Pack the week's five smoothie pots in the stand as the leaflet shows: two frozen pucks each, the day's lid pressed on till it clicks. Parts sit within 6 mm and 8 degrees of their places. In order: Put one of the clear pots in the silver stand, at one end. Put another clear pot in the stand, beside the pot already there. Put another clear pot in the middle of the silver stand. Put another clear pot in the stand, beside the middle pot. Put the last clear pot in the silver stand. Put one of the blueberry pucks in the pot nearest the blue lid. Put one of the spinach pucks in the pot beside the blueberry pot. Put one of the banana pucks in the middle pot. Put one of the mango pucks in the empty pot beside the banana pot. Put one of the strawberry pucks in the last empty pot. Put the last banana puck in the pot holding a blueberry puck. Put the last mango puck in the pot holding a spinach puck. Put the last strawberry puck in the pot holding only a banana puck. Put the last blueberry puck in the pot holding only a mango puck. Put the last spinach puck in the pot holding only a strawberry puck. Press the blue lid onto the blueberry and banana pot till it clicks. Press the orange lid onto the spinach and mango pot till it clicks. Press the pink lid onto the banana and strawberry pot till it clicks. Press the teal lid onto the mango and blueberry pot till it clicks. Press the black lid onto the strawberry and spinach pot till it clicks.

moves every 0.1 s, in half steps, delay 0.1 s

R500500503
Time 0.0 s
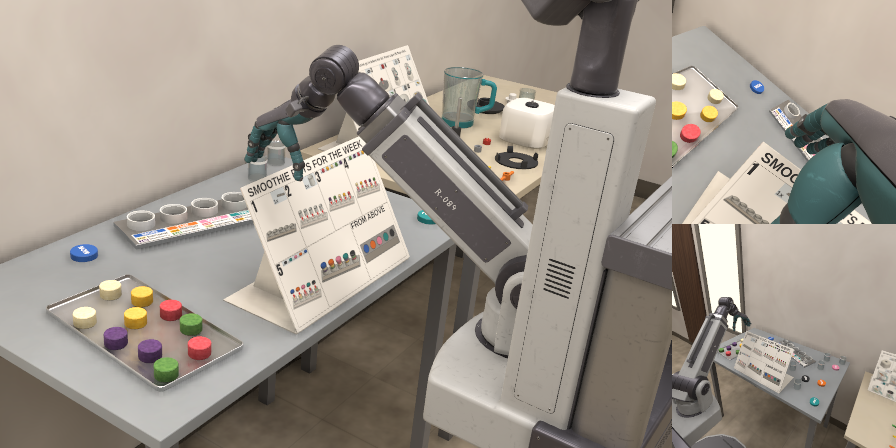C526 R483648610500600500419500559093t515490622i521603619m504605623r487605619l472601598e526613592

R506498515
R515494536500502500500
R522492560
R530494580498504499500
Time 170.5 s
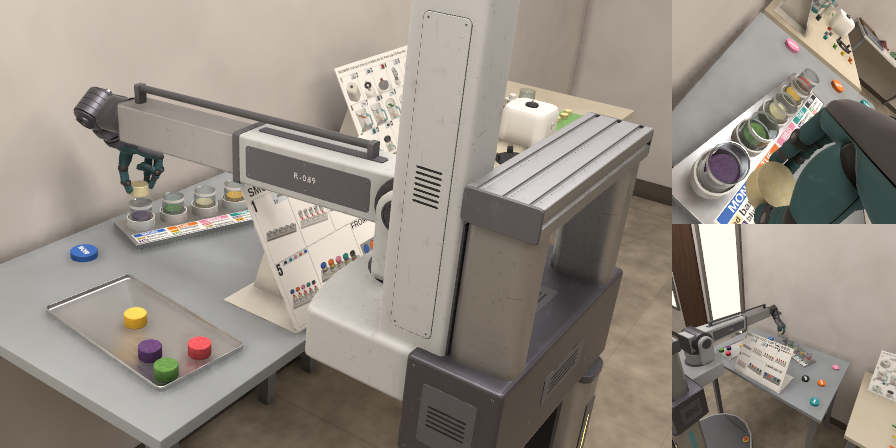C526 R405695689500600500571500570034t515515622i524563623m507563622r492529564l483531556e408644654

R492536535
R495526509
R499512502t501509498i499494499m499496498
Rt501507499i499495499m499497499
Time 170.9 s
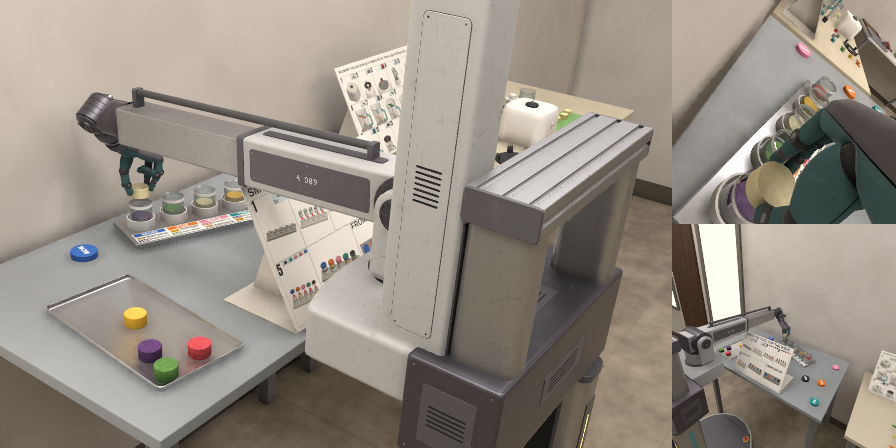C526 R403702698500600500571500570034t515515622i524563623m507563622r492529564l483531556e406650662

hold
Rl501500501
hold
hold
R500500500
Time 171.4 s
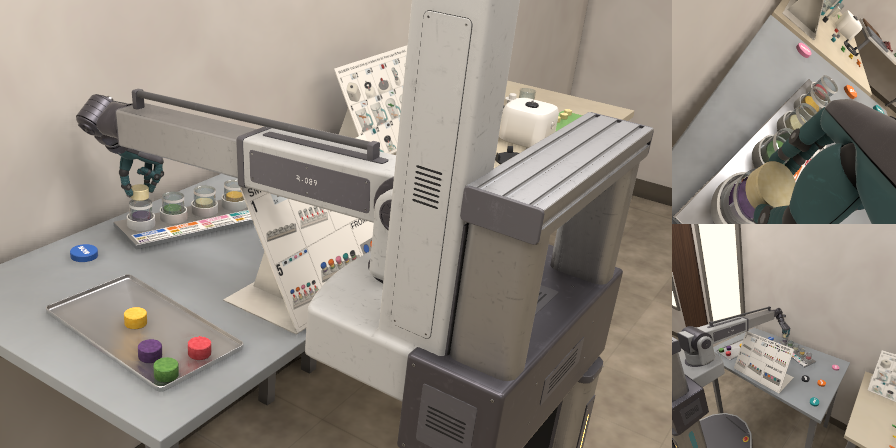C526 R403702698500600500571500570034t515514622i524563623m506563622r492529564l483531556e406651662

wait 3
R501502498
R501508498500502500500
R501510498
R501510498
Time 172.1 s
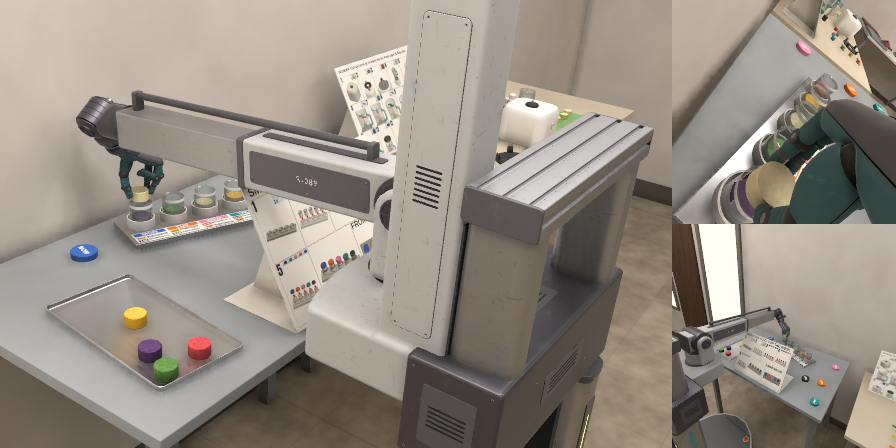C526 R403703698500600501572499570034t515514622i524563623m506563622r492529564l483531556e406651661

R500510500497500500500
R500510500
R499510502500500500500
R499510502
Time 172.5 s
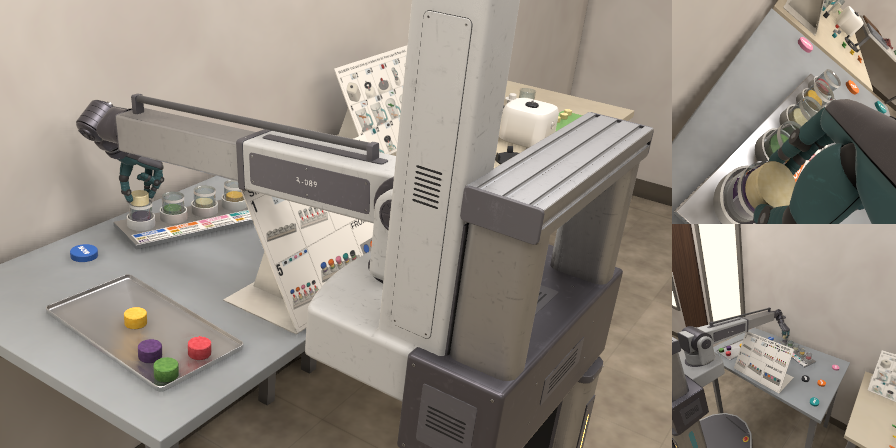C526 R403706697500600499572500569034t515514622i524563623m506563622r492529564l483531556e406653661

R502506501
R502502501
hold
hold
Rt500504499i500498499m500499499r500500499l500500501
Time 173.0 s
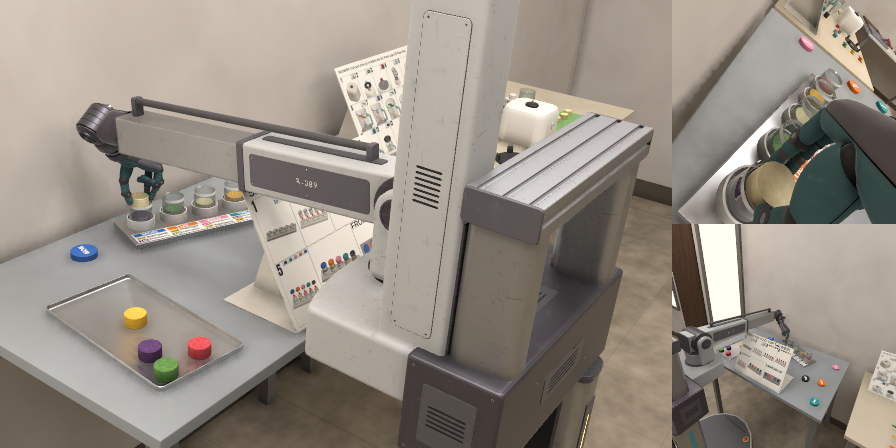C526 R403707697500600500572500570034t515514622i524563623m506563622r492529564l483531556e406655661

Rt499500500i500501500m500501500r500500501l499500500
Rt500499500r499500500l501500500
Rr500500499l501500500
Rt500499500i500501500m500501500r500500499l501500500
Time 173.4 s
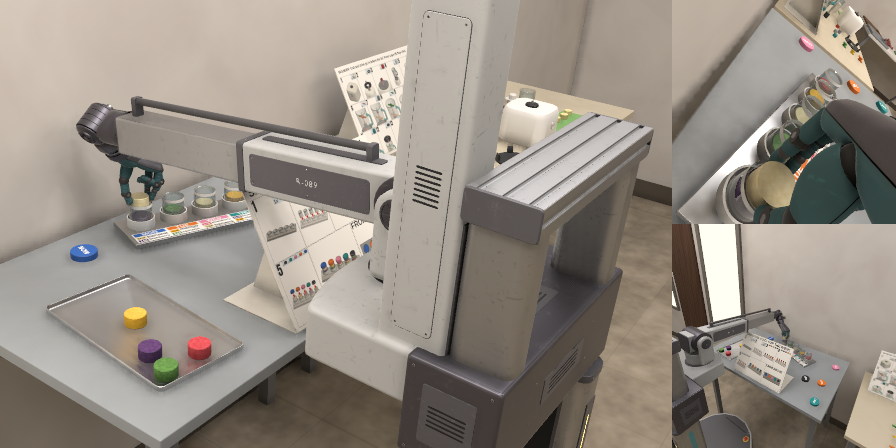C526 R403707697500600500572500570037t515513623i524565623m506565623r492529564l483531556e406655661

Rt500498500
Rt500495500i500506500m500505500r500500501l500500501
Rt500493499i500512500m500512500r499501507l500500506
Rt500493499i500515499m500516500r499501506l500500510
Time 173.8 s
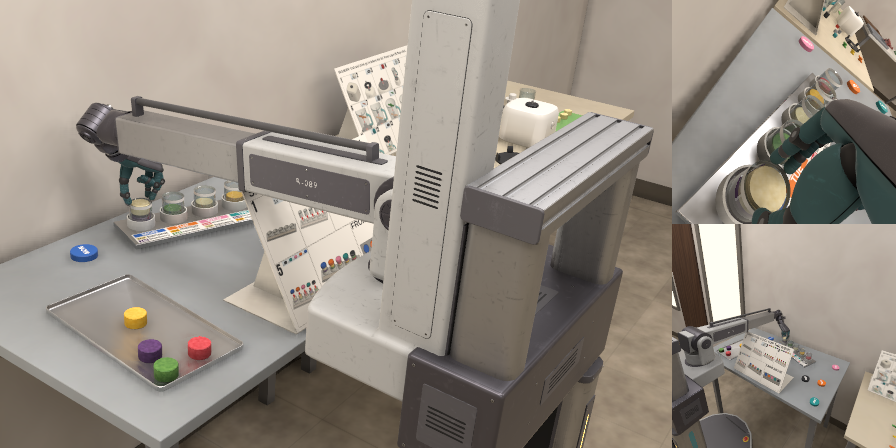C526 R403707697500600500572500570044t515510623i524568624m506568623r492529565l483531556e406655661

Ri500514499m500514500l500500506
Rt500499500i500508499r500500505l500501507
Rt500502500r500500505
Rt500504500l500501504
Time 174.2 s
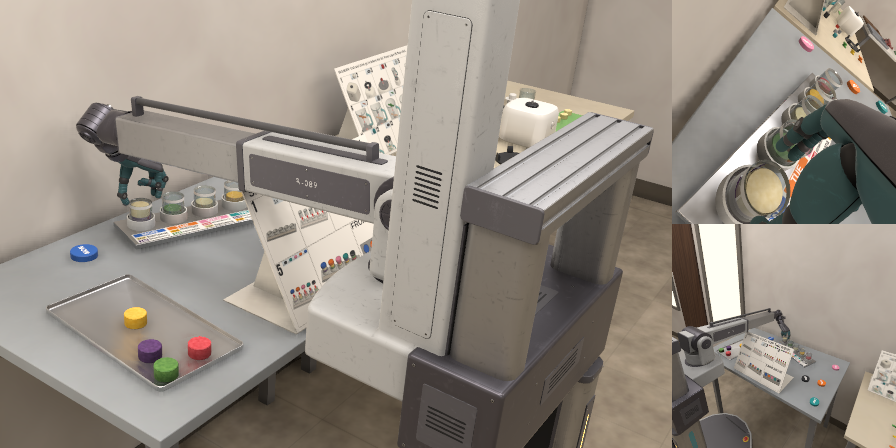C526 R403707697500600500572500570064t515504622i524584623m506583623r492530573l482531565e406655661

Rt500504500r500501503l500501502
Rt500503500l500501502
Rt500503500l500501502
Rl500500503
Rl500500501
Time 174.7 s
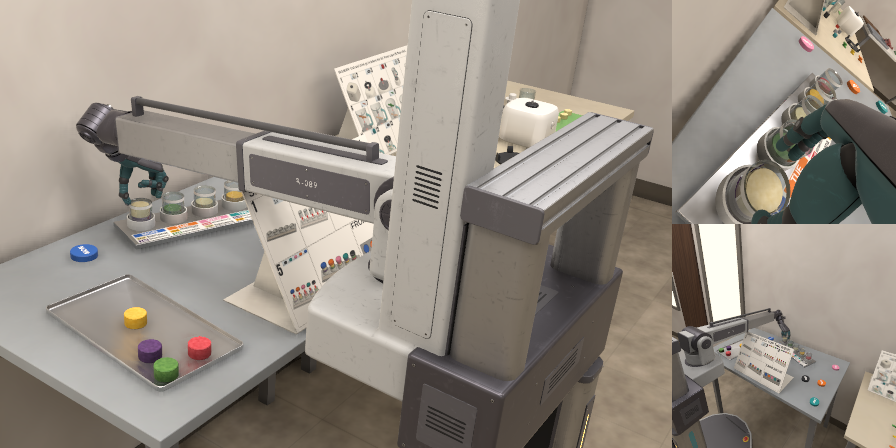C526 R403707697500600500572500570059t515510622i524584623m506584623r492531577l482533569e406655661

Rl500500501
Rl500500501
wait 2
R502480501
R502458494
R506454468500502500500
